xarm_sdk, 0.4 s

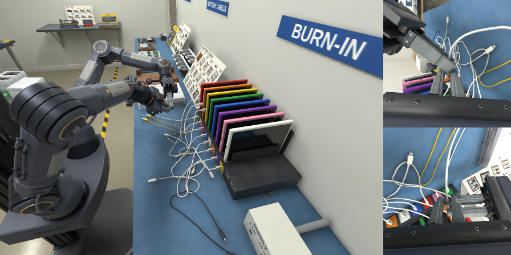R 492 104 154, 58 38 -72, 2 88 48, 14. L 515 114 156, -1 -86 -50, 0 50 -86, 12. Base. Camera 432 -585 607, 20 74 -64, 97 -24 1
right.set_servo_cartesian([491.9, 103.6, 153.9, 146.3, 30.4, 160.3])
right.set_gripper_position(105)
left.set_servo_cartesian([515.2, 113.8, 156.1, -120.1, 0.0, 179.6])
left.set_gripper_position(91)
base.move(0.0, 0.0, 0.0)

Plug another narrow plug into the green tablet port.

right.set_servo_cartesian([492.0, 103.5, 154.3, 146.4, 30.4, 160.4])
right.set_gripper_position(37)
left.set_gripper_position(70)
